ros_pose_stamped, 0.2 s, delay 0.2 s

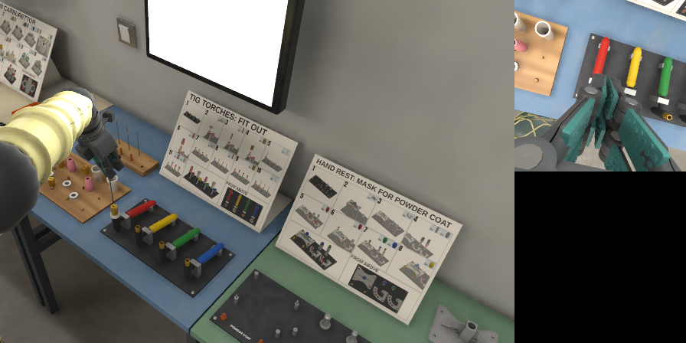R 577 -248 246, 31 0 -95, 0 -100 0, 2. Base. Camera 21 -1010 1026, 66 39 -64, 57 -81 10
pose: {position: {x: 0.5774, y: -0.2485, z: 0.2460}, orientation: {x: -0.987, y: 0.000, z: -0.158, w: 0.002}}
gripper: {position: 0.0016}
base: {forward: 0.0000, left: 0.0000, turn_left: 0.000}

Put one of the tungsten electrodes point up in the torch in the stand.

pose: {position: {x: 0.5764, y: -0.2483, z: 0.2370}, orientation: {x: -0.987, y: 0.000, z: -0.158, w: 0.002}}
gripper: {position: 0.0000}
base: {forward: 0.0001, left: 0.0000, turn_left: 0.000}
